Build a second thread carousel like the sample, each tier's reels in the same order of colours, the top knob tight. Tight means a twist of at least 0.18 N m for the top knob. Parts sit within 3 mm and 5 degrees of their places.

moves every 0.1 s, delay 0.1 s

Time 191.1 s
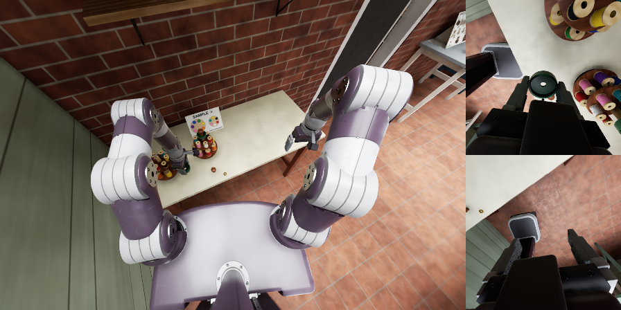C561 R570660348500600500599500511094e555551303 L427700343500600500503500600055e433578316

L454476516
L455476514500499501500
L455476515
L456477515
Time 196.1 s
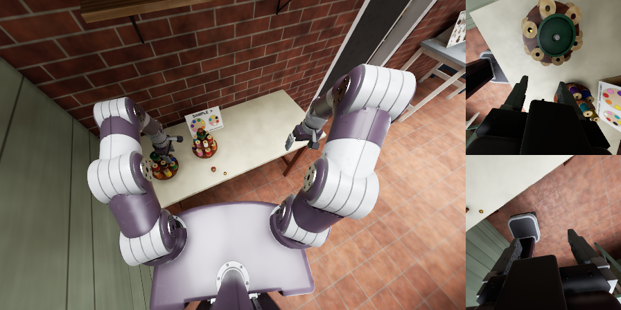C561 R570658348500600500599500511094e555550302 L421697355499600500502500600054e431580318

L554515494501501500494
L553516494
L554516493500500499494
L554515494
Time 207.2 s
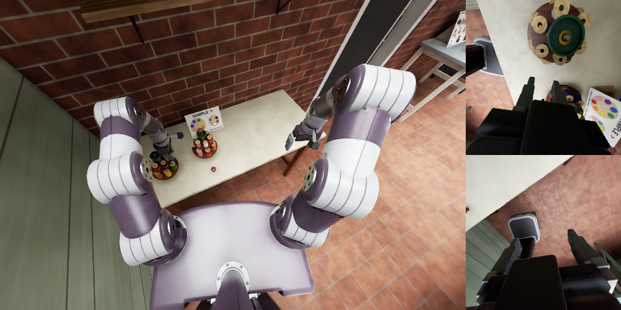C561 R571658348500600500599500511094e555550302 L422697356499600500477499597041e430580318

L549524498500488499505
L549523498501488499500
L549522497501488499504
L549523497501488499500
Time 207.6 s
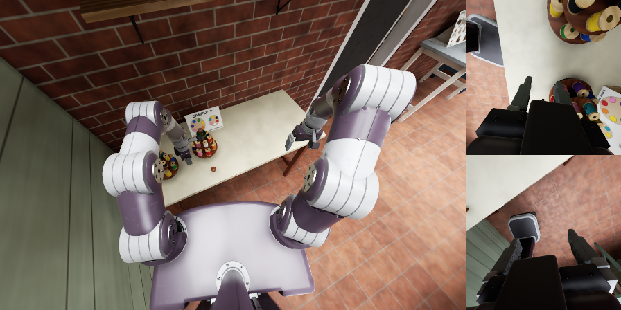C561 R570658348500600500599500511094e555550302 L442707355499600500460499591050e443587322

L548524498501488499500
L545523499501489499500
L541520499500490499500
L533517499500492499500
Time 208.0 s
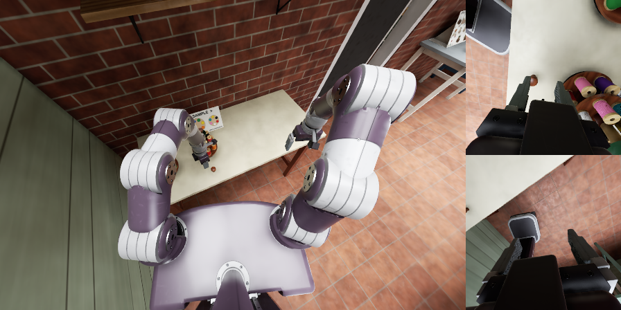C561 R570658348500600500599500511094e555550302 L459716355499600500447499585050e456596324

L524515498501494499500
L513513498
L505511499
L500506500
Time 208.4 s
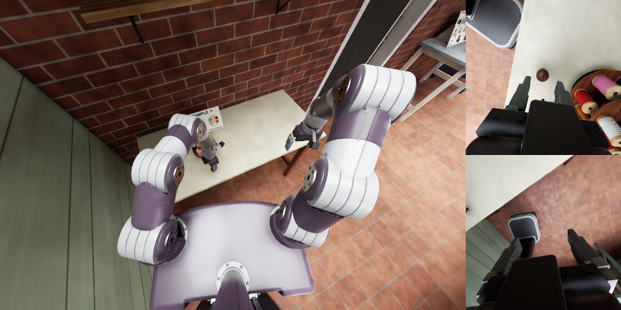C561 R570658348500600500599500511094e555550302 L466722355499600501442499582050e461602325

hold
L499499499500499500500
hold
hold
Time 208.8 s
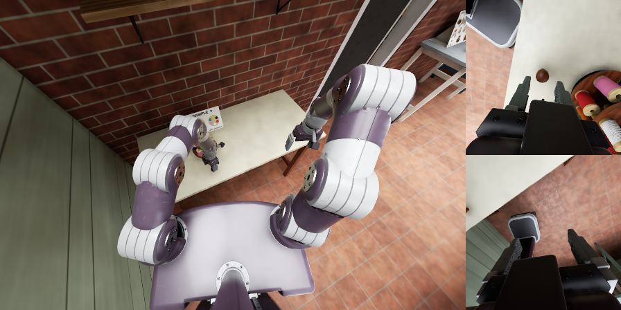C561 R570658348500600500599500511094e555550302 L466723355499600500442499581050e461602325

L500504498
L500510498
L500518498
L500523498
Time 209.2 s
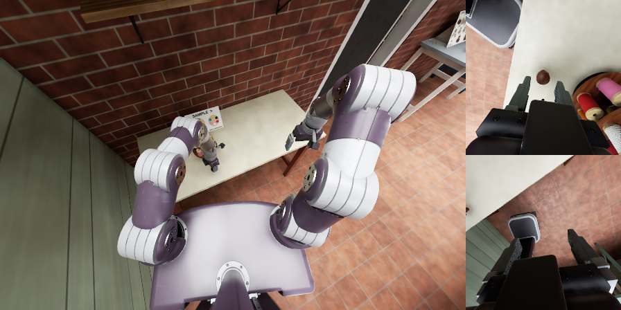C561 R570658348500600500599500511094e555550302 L466729354499600500442499581050e461606325

L500520498
L499513499
L499506499
hold
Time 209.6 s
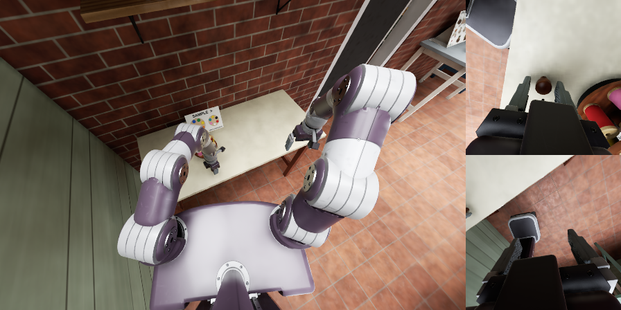C561 R570658348500600500599500511094e555550302 L466734354499600500442499581050e461613325

hold
L500499499500500500470
hold
hold
hold
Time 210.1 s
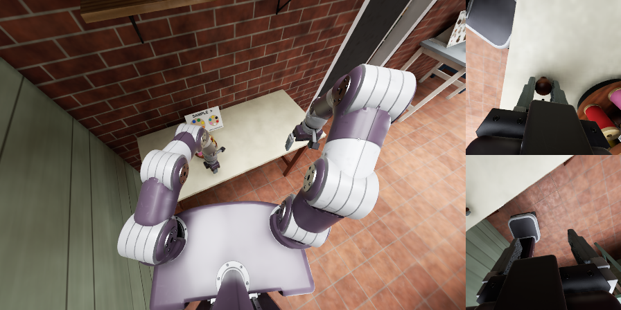C561 R570658348500600500599500511094e555550302 L466734354499600500442499581030e461613325

L499498499
L499493499
L499486499
L500476498
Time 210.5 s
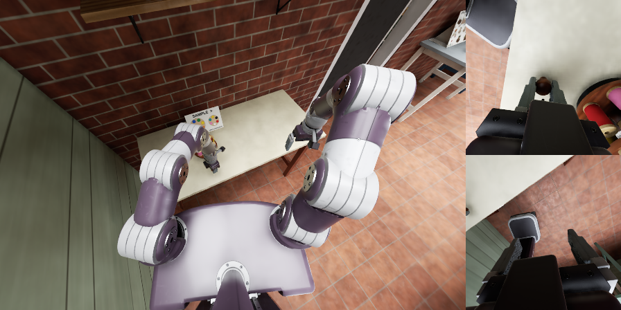C561 R570658348500600500599500511094e555550302 L466730354499600500442499581030e461610325

L500470498
L501473498
L500481499
L500490499
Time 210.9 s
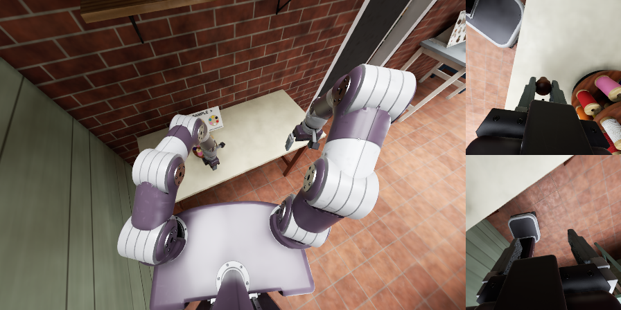C561 R570658348500600500599500511094e555550302 L467720354499600501442499581030e461600324

hold
hold
hold
L494496499501499500500
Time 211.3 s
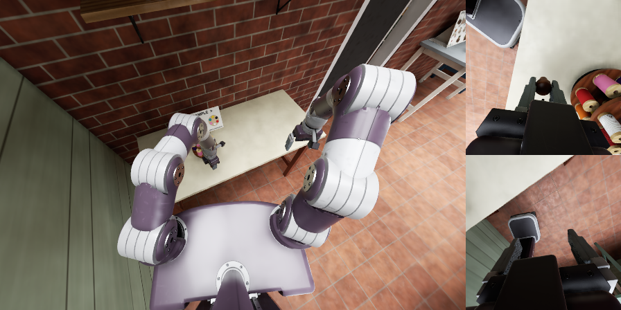C561 R570658348500600500599500511094e555550302 L467720354499600500442499581030e461599324

L488493499501497500500
L479487500500494499500
L471482500500491500500
L461476501500489500500
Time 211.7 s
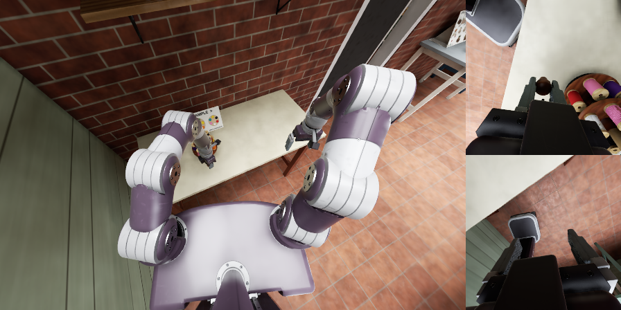C561 R570658348500600500599500511094e555550302 L459715354500600501435499576030e455594323

L454472501499487500500
L449470502499485500500
L448470501500485501500
L448471501500485501500
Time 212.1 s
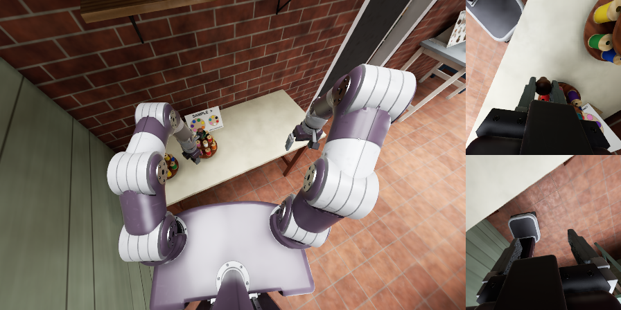C561 R570658348500600500599500511094e555550302 L438703355500600501421500561030e441584320

L448471501499485501500
L448471501499485501500
L449470500500485501500
L449470500500485501500
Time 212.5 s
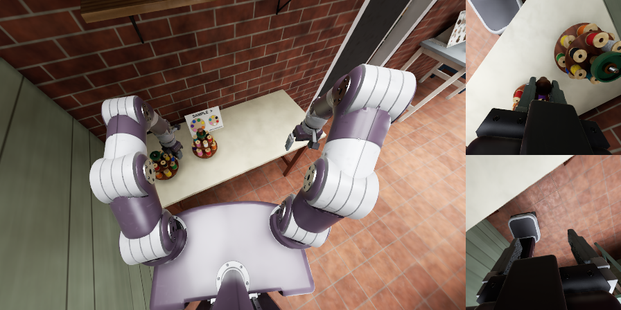C561 R570658348500600500599500511094e555550302 L417690355500600501409500542030e429577315

L450470500500485500500
L455473500500487500500
L462477500499488501500
L470487500499491501500
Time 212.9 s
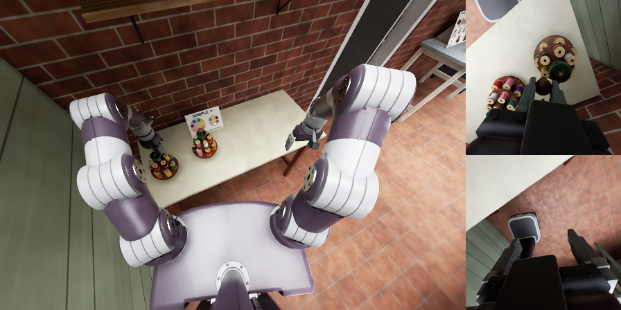C561 R571658348500600500599500511094e555550302 L396678356500600501402500521030e420572311

L478496500500493501500
L487504500
L495508500
hold
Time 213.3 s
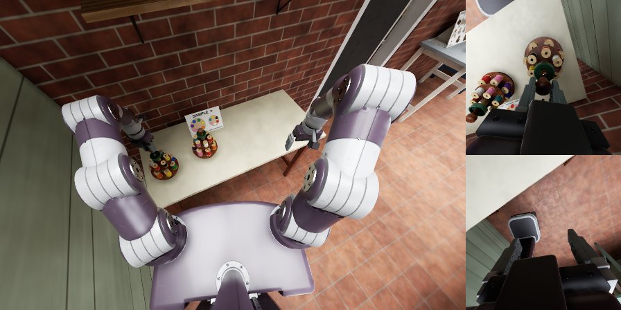C561 R571658348500600500599500511094e555550302 L391681356499600500401499517030e416575311

L501501499
hold
hold
L499508500
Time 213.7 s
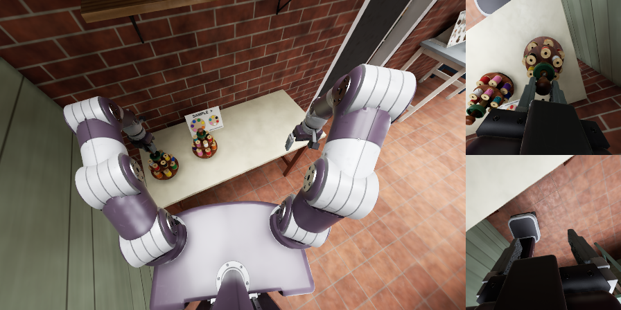C561 R571658348500600500599500511094e555550302 L391681356499600501401499517030e416575311

L499516502
L499514501
L499506500
L500503499
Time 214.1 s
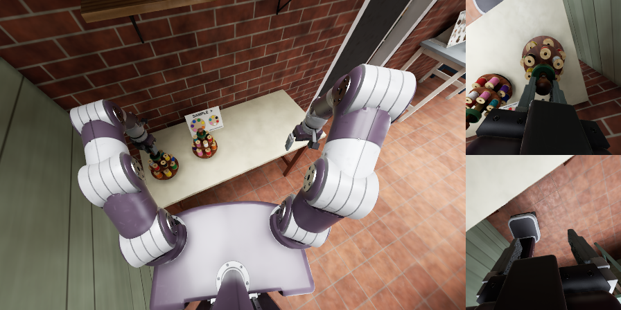C561 R571658348500600500599500511094e555550302 L391686357499600501401499517030e415579313

L500504499
hold
hold
hold
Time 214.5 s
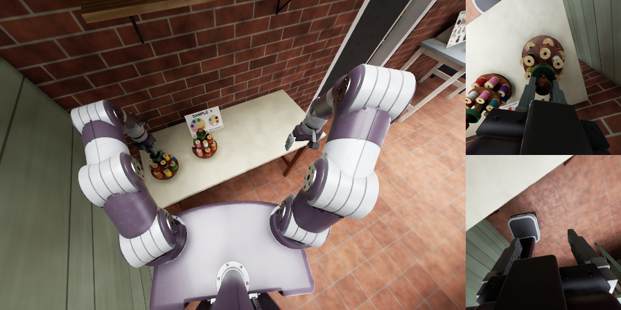C561 R570658348500600500599500511094e555550303 L390686357499600501401499517030e414580314

L500506498
L500507498
L500507497
hold
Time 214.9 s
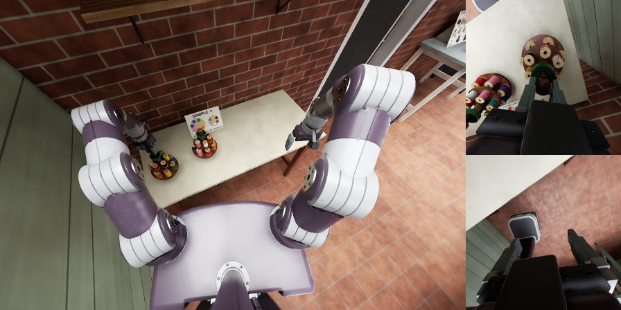C561 R570658348500600500599500511094e555550303 L390686358499600501401499517030e414580314

hold
L500500499
L500494499
L501491499
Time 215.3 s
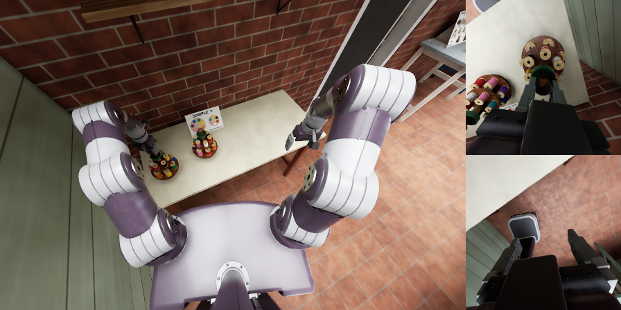C561 R571658348500600500599500511094e555550302 L391687357499600501401499517030e415580313

L501491499
hold
L500497499
hold
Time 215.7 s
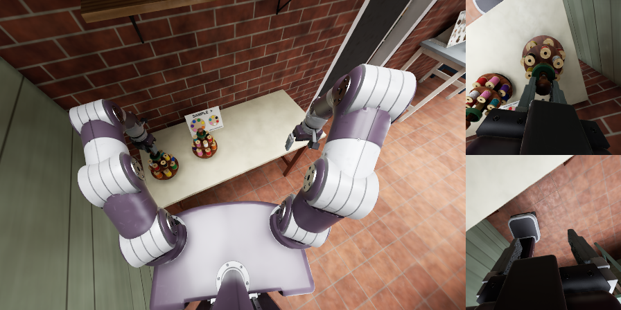C561 R571658348500600500599500511094e555550302 L391685357499600501401499517030e415579313

L500499499
hold
L500499499503500499500
L500499498505500498500
L500498498506500498500
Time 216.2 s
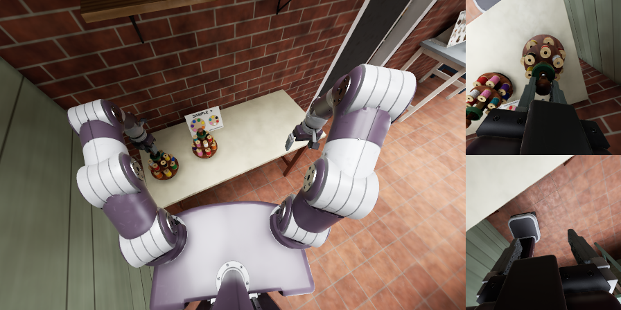C561 R571658348500600500599500511094e555550302 L391685357500600504401500517030e415578311

L500498498506500498500
L499500499504500498500
L500503499502500499500
L501504499
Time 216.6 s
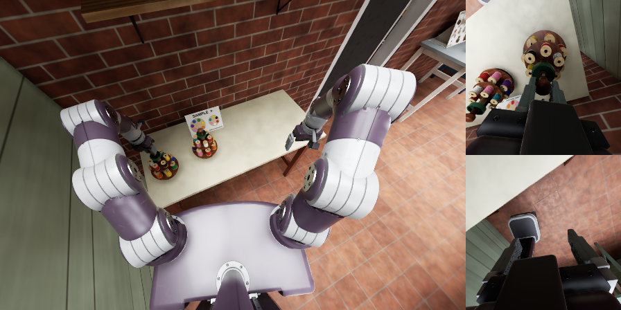C561 R571658348500600500599500511094e555550302 L391686357503599510401501517030e413577310

L501504499
L501504499
L501504499
L500503499
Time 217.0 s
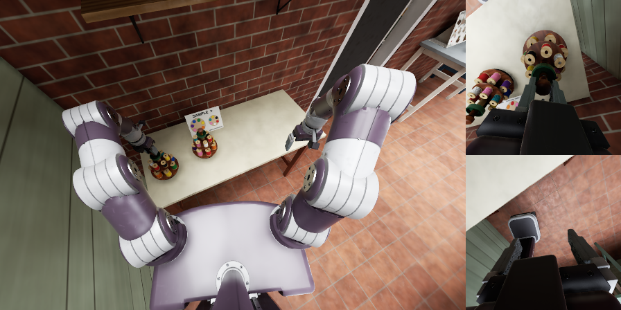C561 R571658348500600500599500511094e555550302 L391687357503599510401501517030e413578311

hold
hold
hold
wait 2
L500500499
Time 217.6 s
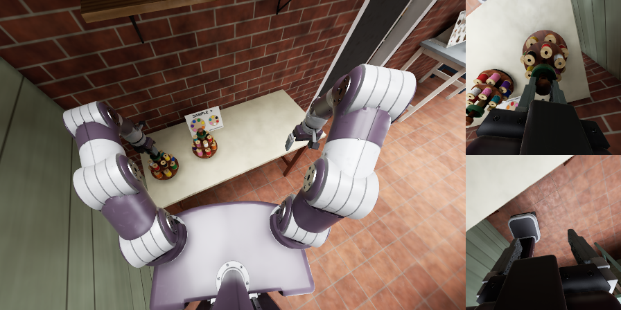C561 R571658348500600500599500511094e555550302 L391688356503599510401501517030e413578310

L500501499500503500500
L501501499500522501500
L500500499500543501500
L500500499500554500500
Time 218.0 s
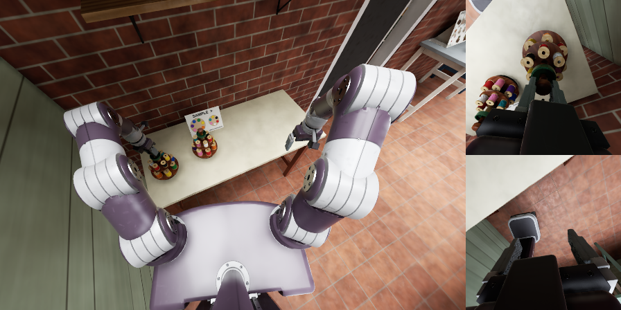C561 R571658348500600500599500511094e555550302 L391688356506599508417501556030e412580311

L500500499500555501500
L500500498500555501500
L501500498500556501500
L500500499500556501500
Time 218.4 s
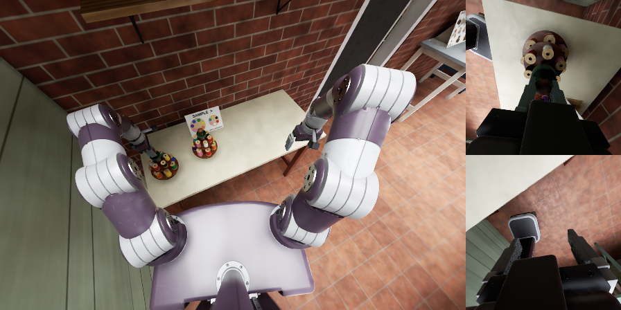C561 R571658348500600500599500511094e555550302 L391688356510600502475501597030e411582312

L500500499500555500500
L500499498500555500500
L500499498500555501500
L500499498500555501500
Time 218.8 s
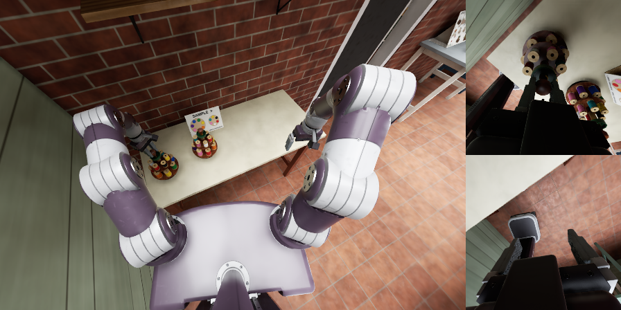C561 R571658347500600500599500511094e555550302 L391688356507600494563501578030e412584314

L500499499500555501500
L500499499499555501500
L500499499499555501500
L500499499499555501500
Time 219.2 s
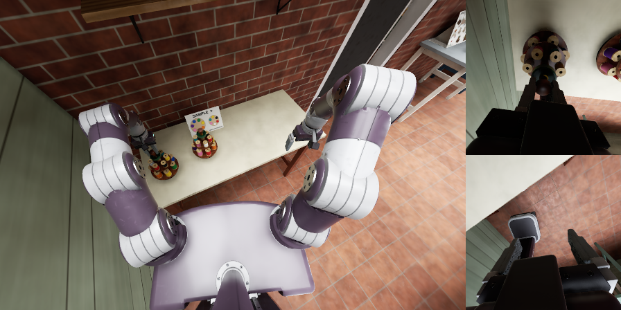C561 R571658348500600500599500511094e555550302 L391688356499600491600501507030e415585315

L500499499500555501500
L500499498500555501500
L500499498500555501500
L500499499499555501500
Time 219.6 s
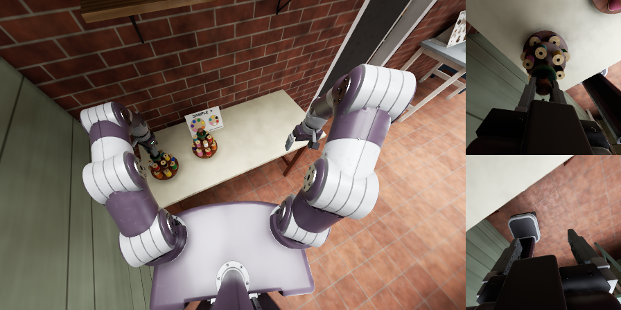C561 R571658348500600500599500511094e555550302 L391688356493600494580502439030e417582315

L500499499499555501500
L500499499500555500500
L500499499500555500500
L500499499500555501500
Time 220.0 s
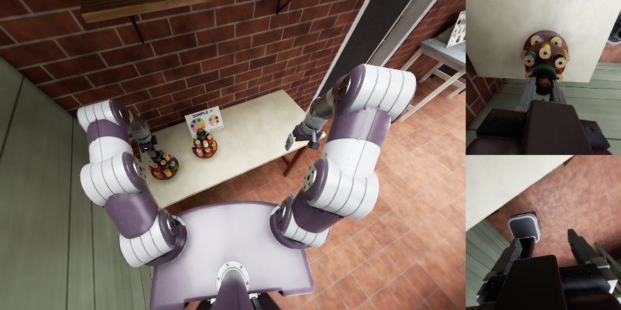C561 R571658348500600500599500511094e555550302 L391688356490599501509502400030e417580314

L500499499499555501500
L500499499499555501500
L500499499499552500500
L499499499499533501500
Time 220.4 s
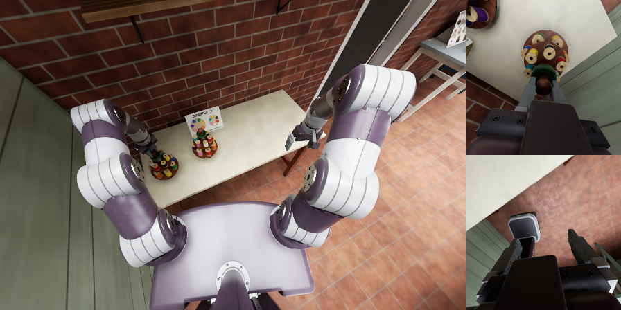C561 R571658348500600500599500511094e555550302 L391688356493599508435502424030e416578312

hold
hold
hold
L499499499500500500515
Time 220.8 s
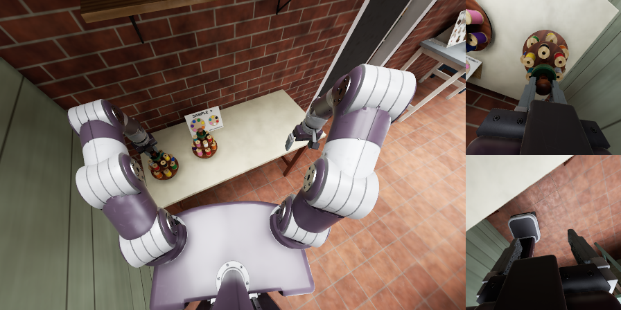C561 R570658348500600500599500511094e555550302 L390688356494599509427502431032e415578312

L499499499500500500511
hold
hold
L501499498500496500500
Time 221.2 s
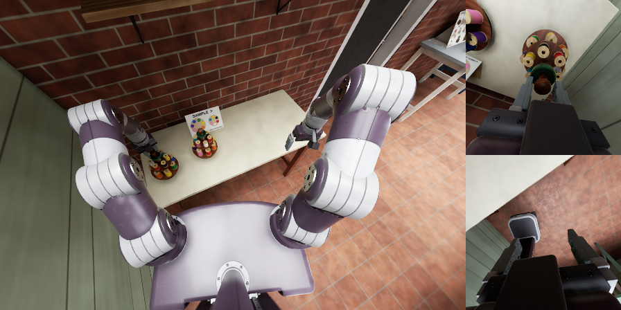C561 R571658348500600500599500511094e555550302 L390688356494599509428502431041e416578312

L501499498500476500500
L500499498499453499500
L500499498499442499500
L500499498500441499500
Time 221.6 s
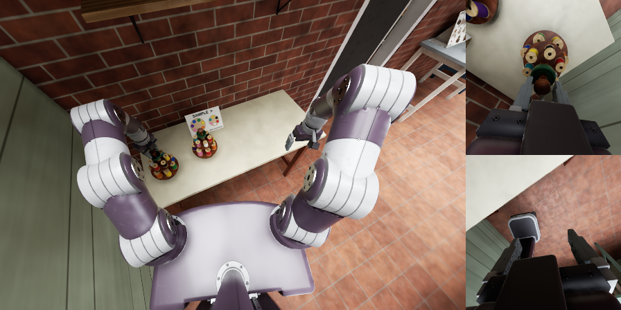C561 R571658348500600500599500511094e555550302 L390688356491600504476501403041e417579313

L500499497500441499500
L500499497500440499500
L501499498501440499500
L501499499501440499500
